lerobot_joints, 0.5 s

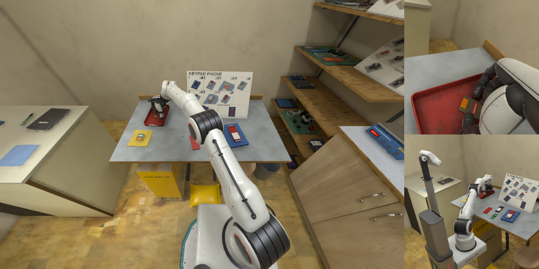R joints -31 59 47 12 48 -30, 739 520 5, -15 17 -97, 77 64 0, 21, tips 24 37 155, 24 97 156, 9 62 105, -15 59 92, -31 57 83. Torso joints 489. Base. Head 3 49. Camera 20 163 650, 65 3 -76, 5 -100 0
{"j1.pos": -30.9, "j2.pos": 58.5, "j3.pos": 46.9, "j4.pos": 11.6, "j5.pos": 47.9, "j6.pos": -30.3, "grip.pos": 15, "thumb_x.pos": 23.6, "thumb_y.pos": 37.0, "thumb_z.pos": 154.9, "index_x.pos": 23.9, "index_y.pos": 96.6, "index_z.pos": 156.2, "middle_x.pos": 9.1, "middle_y.pos": 61.9, "middle_z.pos": 105.0, "ring_x.pos": -14.5, "ring_y.pos": 58.9, "ring_z.pos": 91.5, "little_x.pos": -30.6, "little_y.pos": 56.8, "little_z.pos": 83.0, "t1.pos": 488.7, "forward.pos": 0.0, "left.pos": 0.0, "turn_left.pos": 0.0, "pan.pos": 3.0, "tilt.pos": 49.0}

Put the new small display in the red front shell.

{"j1.pos": -30.8, "j2.pos": 56.9, "j3.pos": 46.2, "j4.pos": 10.3, "j5.pos": 51.0, "j6.pos": -31.1, "grip.pos": 16, "thumb_x.pos": 23.6, "thumb_y.pos": 35.0, "thumb_z.pos": 154.9, "index_x.pos": 23.9, "index_y.pos": 97.6, "index_z.pos": 156.2, "middle_x.pos": 9.1, "middle_y.pos": 61.8, "middle_z.pos": 104.7, "ring_x.pos": -14.3, "ring_y.pos": 57.3, "ring_z.pos": 93.3, "little_x.pos": -30.0, "little_y.pos": 55.6, "little_z.pos": 84.2, "t1.pos": 488.7, "forward.pos": 0.3, "left.pos": -0.2, "turn_left.pos": 0.0, "pan.pos": 3.0, "tilt.pos": 49.0}
